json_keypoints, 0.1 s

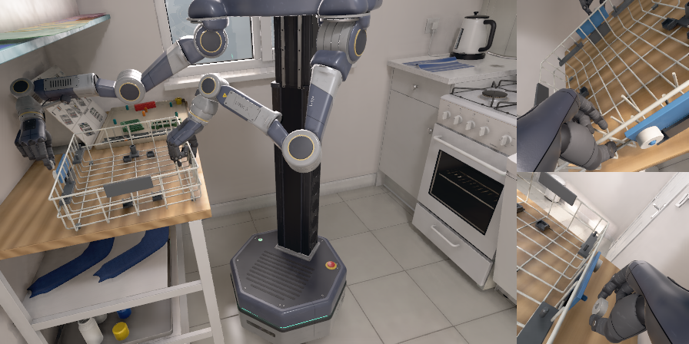R 540 -508 914, 7 17 -98, 63 76 17, 12, tips 15 27 124, 16 65 125, 6 45 62, -10 43 56, -22 42 51. L 332 -163 897, 0 0 -100, -76 65 0, 10, tips 15 -29 124, 15 -64 125, 6 -43 75, -10 -40 66, -21 -39 59. Base. Camera 924 474 1328, -73 -47 -50, -51 86 -6
{"right": {"points": [532.1, -528.3, 1031.6, 530.1, -520.2, 910.8, 550.3, -495.6, 916.5], "thumb": [15.2, 27.5, 124.2], "index": [15.7, 64.7, 125.1], "middle": [6.5, 45.0, 62.3], "ring": [-10.0, 42.9, 56.0], "little": [-21.7, 41.5, 51.1]}, "left": {"points": [332.0, -162.7, 1017.2, 320.3, -153.2, 897.3, 343.3, -172.6, 897.2], "thumb": [15.4, -28.8, 124.3], "index": [15.5, -64.2, 125.0], "middle": [6.0, -43.5, 74.7], "ring": [-10.0, -40.5, 66.5], "little": [-21.1, -39.5, 59.5]}, "base": [0.0, 0.0, 0.000]}

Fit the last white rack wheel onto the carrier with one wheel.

{"right": {"points": [533.8, -530.6, 1031.2, 535.9, -518.1, 911.4, 548.4, -502.9, 914.9], "thumb": [16.2, 40.3, 121.1], "index": [17.3, 52.9, 121.7], "middle": [6.5, 45.0, 62.2], "ring": [-10.1, 43.2, 55.7], "little": [-21.1, 40.6, 51.9]}, "left": {"points": [331.9, -162.9, 1017.4, 320.5, -153.6, 897.4, 342.7, -172.4, 897.4], "thumb": [15.6, -29.3, 124.2], "index": [15.0, -63.8, 124.9], "middle": [5.9, -44.1, 75.3], "ring": [-10.0, -40.6, 66.3], "little": [-20.9, -39.5, 59.5]}, "base": [0.0, 0.1, 0.000]}
